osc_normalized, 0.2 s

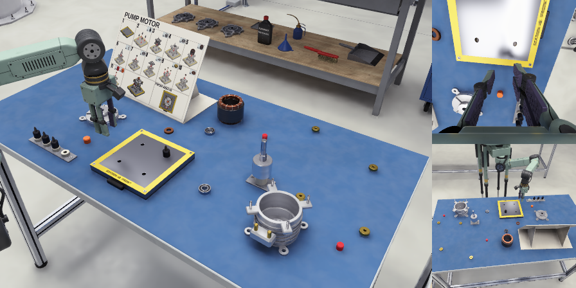R 709 -2 120, 1 -1 -100, -98 21 -1, 34. Base. Camera -122 -608 796, 75 25 -61, 31 -95 0

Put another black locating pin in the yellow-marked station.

[-0.054, 0.300, -0.006, 0.007, 0.000, -0.036, 0.43, 0.000, 0.000, 0.000]
